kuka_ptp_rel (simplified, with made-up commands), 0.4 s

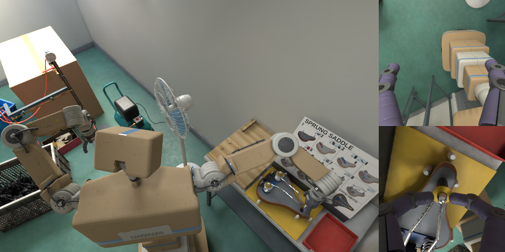R joints 149 65 65 81 62 25 -33, -59 -710 106, 0 0 -100, -82 58 0, 20, tips 0 -19 129, 0 18 130. L joints 134 34 -105 116 -84 36 -100, 331 238 264, 0 0 -100, 0 -100 0, 126, tips 0 75 146, 0 -74 147. Torso joints 496. Base. Camera -374 -193 1203, 63 -3 -77, -13 -99 -7

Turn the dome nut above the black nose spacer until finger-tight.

R: PTP_REL {A1 -0.03, A2 -0.07, A3 0.03, A4 0.07, A5 -0.01, A6 0.01, A7 -0.02}
R: GRIP(9.9)
R: SET_thumb({thumb_x 0.0, thumb_y 5.4, thumb_z 0.1})
R: SET_index({index_x 0.0, index_y -4.6, index_z -0.1})
